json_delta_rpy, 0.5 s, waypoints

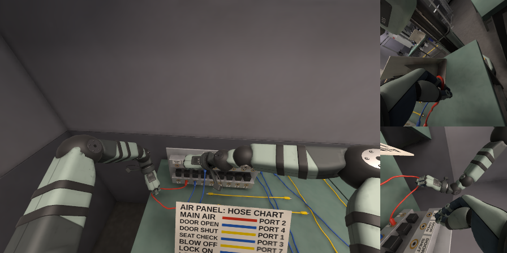R 503 49 1118, 46 15 -88, -1 99 16, 0, tips 12 37 104, 20 42 105, 6 43 105, -8 36 47. L 455 229 956, 1 -1 -100, 77 63 0, 0, tips 12 -35 105, 14 -45 106, 5 -37 62, -8 -34 56. Base. Camera 144 10 1598, 81 9 -58, 11 -99 0

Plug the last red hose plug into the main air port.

{"right": {"position": {"x": -0.2, "y": -0.2, "z": 0.5}, "rotation": {"roll": 0.2, "pitch": 0.0, "yaw": -0.6}, "thumb": {"thumb_x": 1.1, "thumb_y": 9.1, "thumb_z": -3.3}, "index": {"index_x": -1.0, "index_y": -4.7, "index_z": -1.8}, "middle": {"middle_x": -0.5, "middle_y": -2.8, "middle_z": -1.7}, "ring": {"ring_x": 0.0, "ring_y": -0.3, "ring_z": 0.1}}, "left": {"position": {"x": 13.3, "y": 2.5, "z": 1.3}, "rotation": {"roll": -0.7, "pitch": -0.3, "yaw": 2.4}, "thumb": {"thumb_x": 1.1, "thumb_y": -5.6, "thumb_z": -1.2}, "index": {"index_x": 1.1, "index_y": 5.3, "index_z": -2.0}, "middle": {"middle_x": 0.3, "middle_y": 0.5, "middle_z": 0.3}, "ring": {"ring_x": 0.5, "ring_y": -0.4, "ring_z": -0.5}}, "base": {"forward": 0.0, "left": 0.3, "turn_left": 0.0}}
